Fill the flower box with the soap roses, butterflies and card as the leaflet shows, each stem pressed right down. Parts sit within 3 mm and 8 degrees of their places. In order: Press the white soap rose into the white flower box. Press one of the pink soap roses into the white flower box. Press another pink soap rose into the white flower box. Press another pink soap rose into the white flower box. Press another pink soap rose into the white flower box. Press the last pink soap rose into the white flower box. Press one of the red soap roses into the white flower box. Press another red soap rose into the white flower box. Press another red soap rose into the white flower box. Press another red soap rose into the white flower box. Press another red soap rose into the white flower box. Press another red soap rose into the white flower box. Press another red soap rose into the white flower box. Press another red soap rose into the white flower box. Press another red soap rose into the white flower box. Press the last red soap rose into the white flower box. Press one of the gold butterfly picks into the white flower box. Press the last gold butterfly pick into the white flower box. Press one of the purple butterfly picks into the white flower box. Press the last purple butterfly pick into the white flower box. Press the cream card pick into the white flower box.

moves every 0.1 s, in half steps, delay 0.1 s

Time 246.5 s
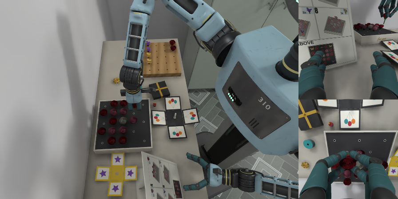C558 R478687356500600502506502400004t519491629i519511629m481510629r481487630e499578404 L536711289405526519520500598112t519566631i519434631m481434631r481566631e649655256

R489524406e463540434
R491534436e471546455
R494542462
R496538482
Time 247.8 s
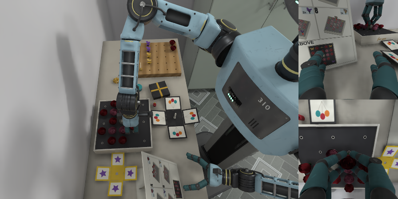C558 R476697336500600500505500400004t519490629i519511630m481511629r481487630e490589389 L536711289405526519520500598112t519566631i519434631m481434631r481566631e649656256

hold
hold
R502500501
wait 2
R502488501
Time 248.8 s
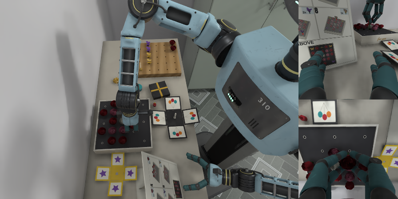C558 R476694336500600500505500400004t519490629i519511630m481511629r481487630e491587391 L536711289405526519520500598112t519566631i519434631m481434631r481566631e649656256

R500460533e516486548
R500470550t500502499i500493497m500495498r500508497
R498482562t500503499i500492497m500494497r500509496
R499494567m500493497r500510496
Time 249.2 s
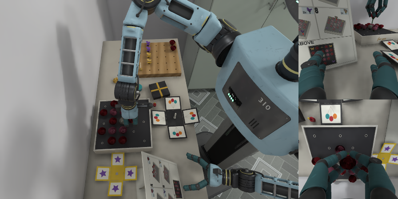C558 R475686343500600500505500400004t519490629i519511630m481511629r481487630e495584401 L536711289405526519520500598112t519566631i519434631m481434631r481566631e648655256

R500498566i500492497
R500502566
R500508563
R501522551
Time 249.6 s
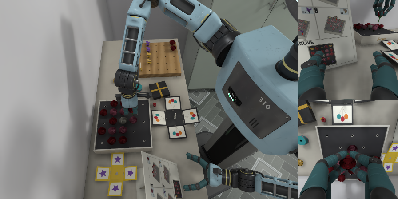C558 R475686354500600500505500400004t519491629i519511629m481510629r481487630e499585411 L536711289405526519520500598112t519566631i519434631m481434631r481566631e648655255

R503536535
R503542520t499502499i500494497m500496498r500508497
R501540508t499501500i500496498m500498499r500506498
R502532504i500495498m500497499
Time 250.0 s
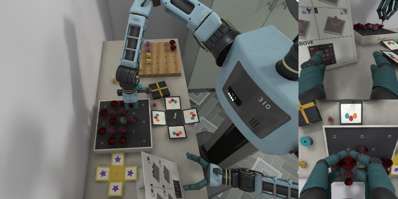C558 R475692360500600500506500400004t519491629i519511629m481510629r481487630e499587412 L536711289405526519520500598112t519566631i519434631m481434631r481566631e648655256

R504524501m500497499
R504514501i500495498
hold
hold
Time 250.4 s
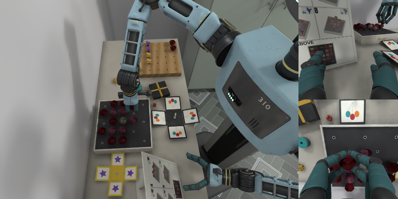C558 R475696361500600500505500400004t519490630i519511629m481511629r481487630e497589411 L536711289405526519520500598112t519566631i519434631m481434631r481566631e648655256

hold
R502500497
R501500496
R502500494
R502500494
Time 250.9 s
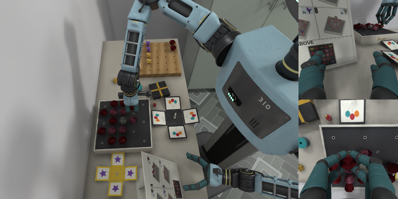C558 R475697360500600500505500400004t519490630i519511629m481511629r481487630e497589410 L536711289405526519520500598112t519566631i519434631m481434631r481566631e648655256

hold
R502498497
hold
hold
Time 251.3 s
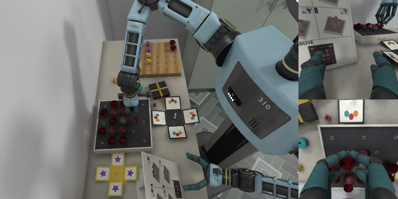C558 R475697359500600500505500400004t519490630i519511629m481511629r481487630e497589410 L536711289405526519520500598112t519566631i519434631m481434631r481566631e648655256

hold
R503500500
R504504501
R504508501
R503508500
R503508500
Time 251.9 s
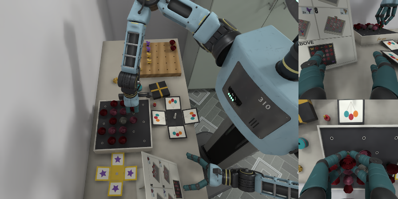C558 R475698359500600500505500400004t519490630i519511629m481511629r481487630e496589409 L536711289405526519520500598112t519566631i519434631m481434631r481566631e648655256

R501506498
R503508500
R503510500
R503512500
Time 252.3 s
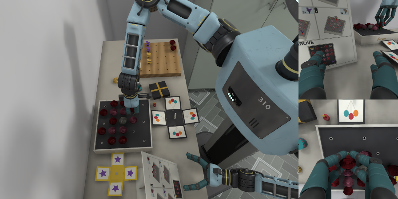C558 R475700359500600500505500400004t519490630i519511629m481511629r481487630e496590408 L536711289405526519520500598112t519566631i519434631m481434631r481566631e648655256

R502514501
R503514502
R504514501
R503514500
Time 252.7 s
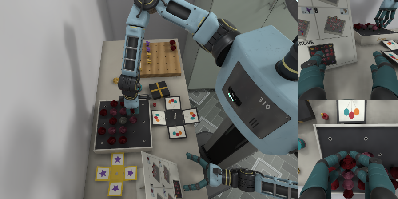C558 R475702360500600500505500400004t519490630i519511629m481511629r481487630e495591407 L536711289405526519520500598112t519566631i519434631m481434631r481566631e648655256

R503514500
R503512500t500502499i500493498m500495498r500508497
R503510500t500501499i500495498m500497499r500506498
R503508500
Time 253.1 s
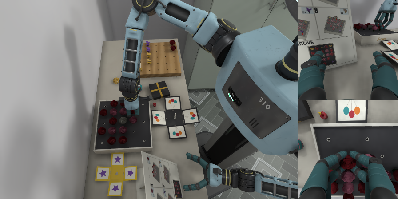C558 R475705359500600500505500400004t519490630i519511630m481510629r481487630e494592406 L536711289405526519520500598112t519566631i519434631m481434631r481566631e648655256

R504508498
R504506498
R503506500
R503508500t499502499i500494497m500496498r500507497
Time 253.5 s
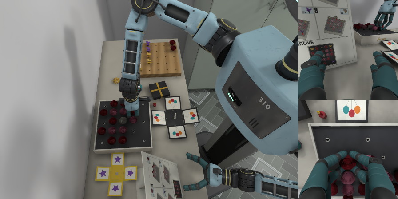C558 R475706359500600500505500400004t519490629i519511629m481510629r481487630e493593405 L536711289405526519520500598112t519566631i519434631m481434631r481566631e648655256

R503508500t499503499i500493497m500495498r500508497
R503508500i500492497m500494498r500509497
R503498500t500503499m500494498
hold
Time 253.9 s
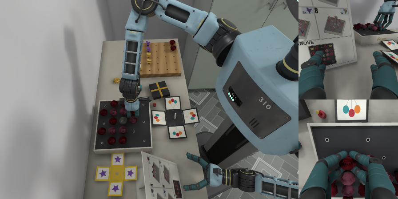C558 R475706359500600500505500400003t519490629i519510629m481509629r481487630e493593405 L536711289405526519520500598112t519566631i519434631m481434631r481566631e648655256

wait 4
Ri500494498m500495498r500509497
Rt500498501i500500499m500501500r500503499
Rt500491502i500508502m500509502r500495501
Rt499488502i500512502m500512502r500491501
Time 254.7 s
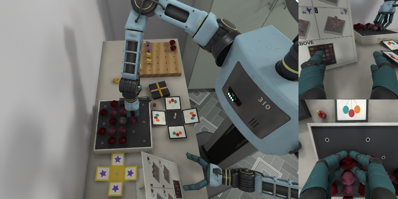C558 R475706359500600500505500400004t519490629i519510629m481510629r481487630e493593405 L536711289405526519520500598112t519566631i519434631m481434631r481566631e648655256

Rt499489501i500512502m500512502r500490501
Rt500493501i500507501r500492501
Rt500498500m500503500r500497500
hold
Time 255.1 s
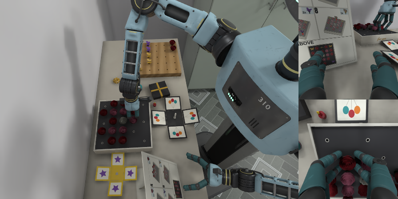C558 R475706359500600500505500400029t519477631i519522631m481522631r481477631e493593405 L536711289405526519520500598112t519566631i519434631m481434631r481566631e648655256

Rt500501500r500501500
hold
Ri500499500
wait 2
R502486501
R503470502
R506448502
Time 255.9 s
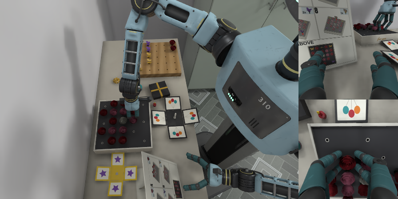C558 R475705359500600500505500400027t519478631i519522631m481522631r481478631e494592406 L536711289405526519520500598112t519566631i519434631m481434631r481566631e648655256

R510436507
R516440535500502500500i500501500
R522452570
R528472602
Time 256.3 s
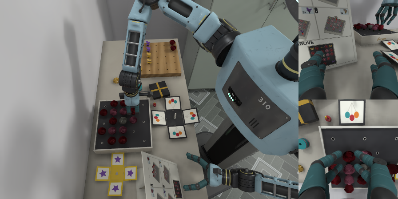C558 R476696361500600500505500400027t519478631i519522631m481522631r481478631e498588412 L536711289405526519520500598112t519566631i519434631m481434631r481566631e648655256

R531488617
R535498619e591504585
R536500618
R536500618
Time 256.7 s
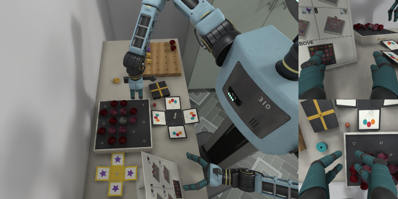C558 R480692380500600499505499400028t519478631i519522631m481522631r481478631e514589430 L536711290405526519520500598112t519566631i519434631m481434631r481566631e648656255

R539498618
R541498617
R547498619
R553496618
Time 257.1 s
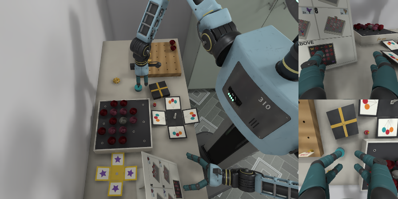C558 R488692403500600499505499400028t519478631i519522631m481522631r481478631e526576432 L536711289405526519520500598112t519566631i519434631m481434631r481566631e648656255

R559494618
R563496616
R565498613
R567500609
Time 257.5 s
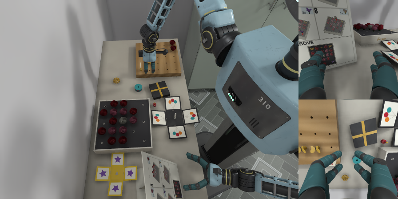C558 R498692423499600499505499400028t519478631i519522631m481522631r481478631e535570432 L536711290405526519520500598112t519566631i519434631m481434631r481566631e648656256

R572500607
R573500606
R575498603
R576500598
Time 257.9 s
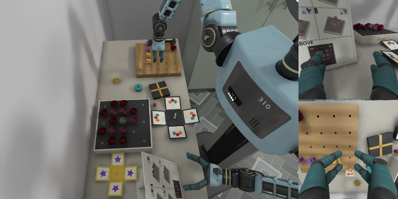C558 R508692440499600499505499400028t519478631i519522631m481522631r481478631e544570434 L536711290405526519520500598112t519566631i519434631m481434631r481566631e648656256

R576502595
R574504597e568526517
R572506600
R566512595
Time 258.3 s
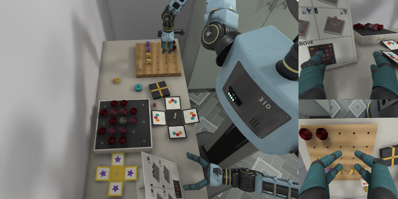C558 R522693460499600499505499400028t519478631i519522631m481522631r481478631e559575438 L536711290405526519520500598112t519566631i519434631m481434631r481566631e648655256

R558518585
R545528567
R532536547
R518536526
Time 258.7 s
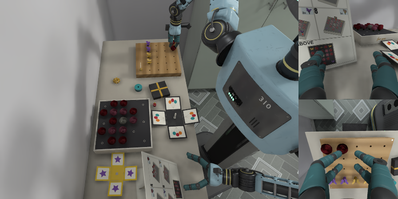C558 R531696473499600499505499400028t519478631i519522631m481522631r481478631e564580441 L536711290405526519520500598112t519566631i519434631m481434631r481566631e648655256

R507530510
R500518503
hold
hold
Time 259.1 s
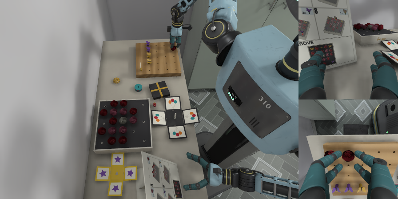C558 R534702477500600499505499400028t519478631i519522631m481522631r481478631e563586443 L536711290405526519520500598112t519566631i519434631m481434631r481566631e649655256

hold
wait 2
R498498496
hold
R499498494
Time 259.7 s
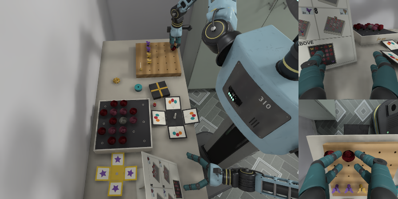C558 R534702477500600500505500400028t519478631i519522631m481522631r481478631e563585443 L536711290405526519520500598112t519566631i519434631m481434631r481566631e648655256

hold
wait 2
R498500499
R498504499
R498510499
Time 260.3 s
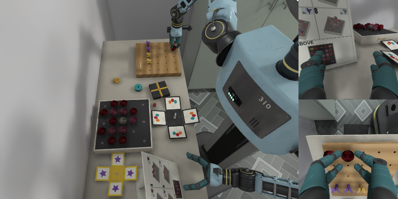C558 R533702477500600500505500400028t519478631i519522631m481522631r481478631e563585443 L536711290405526519520500598112t519566631i519434631m481434631r481566631e648655256

R498512499
R498514499
R500514500
R500512500
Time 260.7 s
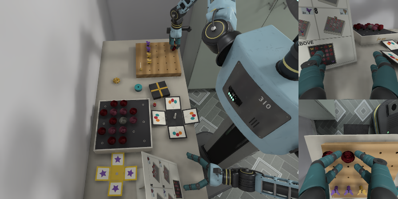C558 R533705477500600500505500400028t519478631i519522631m481522631r481478631e562587444 L536711290405526519520500598112t519566631i519434631m481434631r481566631e649655256

R500512500
R498512499
R498514499
R500514497
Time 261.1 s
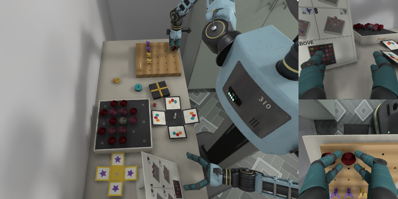C558 R533707477500600500505500400028t519478631i519522631m481522631r481478631e561589444 L536711290405526519520500598112t519566631i519434631m481434631r481566631e649655256

R500512497
R498508496
R500504497
hold
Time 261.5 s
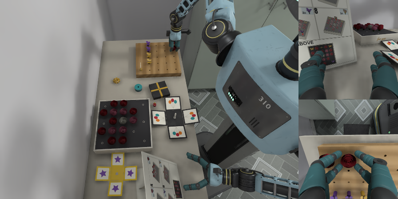C558 R533709477500600500505500400028t519478631i519522631m481522631r481478631e560590445 L536711290405526519520500598112t519566631i519434631m481434631r481566631e649655256

hold
Rt500504500i500496500m500497500r500504500
Rt500509500i500491500m500491500r500509500
Rt500504499i500494499m500495499r500506499
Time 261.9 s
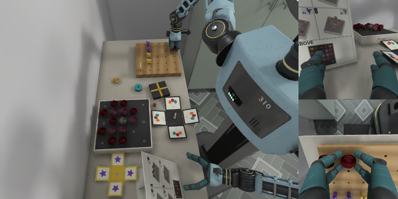C558 R533709477500600500505500400024t519480631i519521631m481521631r481480631e560590445 L536711290405526519520500598112t519566631i519434631m481434631r481566631e649655256

Rt500503500i500497500m500499500r500502500
Rt500505500i500495500m500496500r500505500
Rt500504500m500497501r500504500
Rt500501500i500499500m500496501r500502500
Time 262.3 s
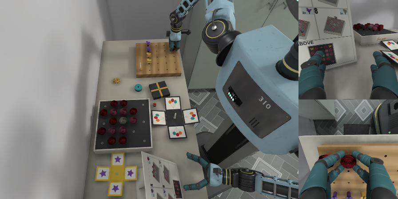C558 R533709477500600500505500400013t519486631i519515631m481516631r481485631e560590445 L536711290405526519520500598112t519566631i519434631m481434631r481566631e649655256

Rt500503499i500495498m500497499r500504498
Rt500506497i500490496m500492496r500509496
Rt500509496i500486494m500488494r500513494
hold
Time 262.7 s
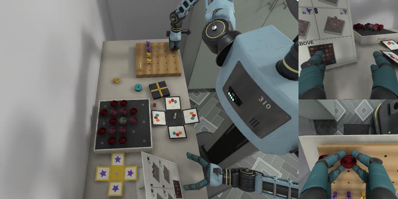C558 R533709477500600500505500400010t519488630i519514631m481515630r481487630e560590445 L536711290405526519520500598112t519566631i519434631m481434631r481566631e649655256

hold
R500490497r500511496
R500478497e515490497
R500462497
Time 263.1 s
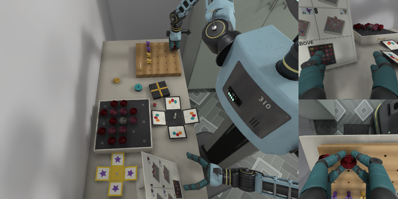C558 R533709477500600500505500400009t519488630i519513631m481515630r481487630e560590445 L536711290405526519520500598112t519566631i519434631m481434631r481566631e649655256

R498446499
R498430493
R491420488
R473420467
